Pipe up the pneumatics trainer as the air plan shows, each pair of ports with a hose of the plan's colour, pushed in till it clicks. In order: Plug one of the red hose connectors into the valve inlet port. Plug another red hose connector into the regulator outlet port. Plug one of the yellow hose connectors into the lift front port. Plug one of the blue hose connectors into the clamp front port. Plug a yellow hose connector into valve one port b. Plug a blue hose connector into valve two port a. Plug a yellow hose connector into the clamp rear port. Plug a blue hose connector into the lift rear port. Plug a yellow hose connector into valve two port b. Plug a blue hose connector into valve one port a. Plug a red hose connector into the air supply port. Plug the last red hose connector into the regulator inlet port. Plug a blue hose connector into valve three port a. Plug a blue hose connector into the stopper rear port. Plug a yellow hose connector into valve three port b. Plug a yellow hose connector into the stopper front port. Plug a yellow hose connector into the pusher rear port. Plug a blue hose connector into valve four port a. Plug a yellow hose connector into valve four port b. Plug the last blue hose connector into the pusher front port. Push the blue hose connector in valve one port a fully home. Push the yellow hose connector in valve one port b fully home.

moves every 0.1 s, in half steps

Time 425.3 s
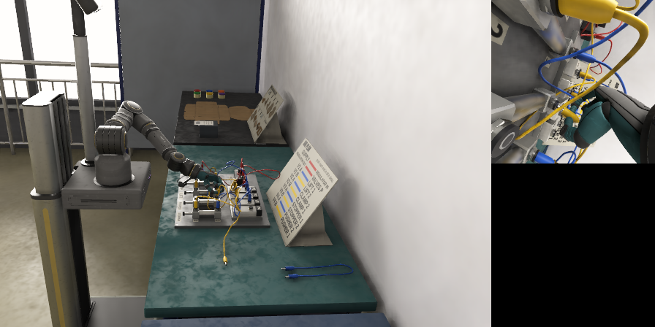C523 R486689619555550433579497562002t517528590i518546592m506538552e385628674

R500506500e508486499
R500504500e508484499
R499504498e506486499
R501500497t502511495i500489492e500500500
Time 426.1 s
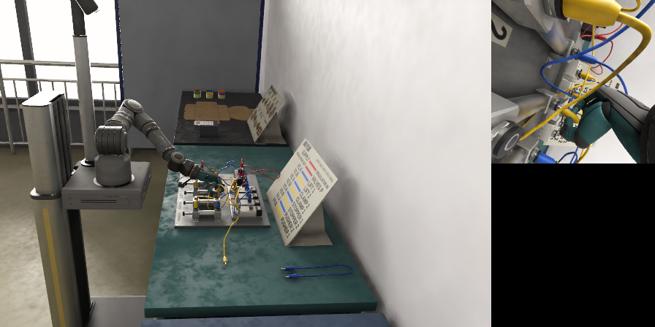C523 R486689619555550433579497562001t517528590i516546591m506538552e386626674

hold
Rt502511495
Rt502509496i501491495
R502502499e503492501
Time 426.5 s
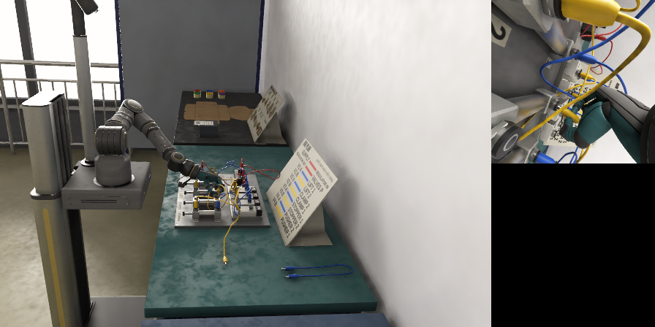C523 R486689619555550433579497562002t517528590i516546592m506538552e386626674

R500502500e507492497
R497502503t502511495e502482499
R496502506t502513494i503489493e499484498
R495502509t502515493i503487492e498486496
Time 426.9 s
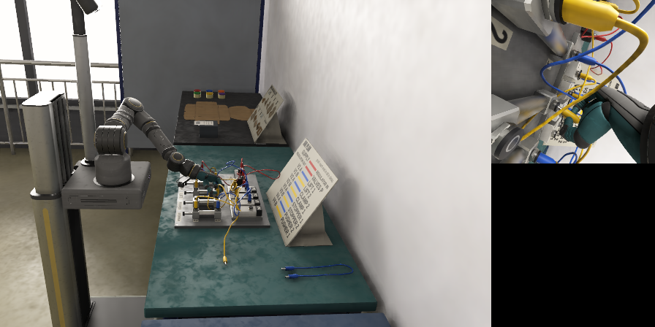C523 R486689619555550433579497562002t517528590i516546591m506538552e386624674

R493502509t502517491i503486490e493484499
R493502509t503519490i504484489e493482499
R494500507t503520489i504483488
Rt503519489
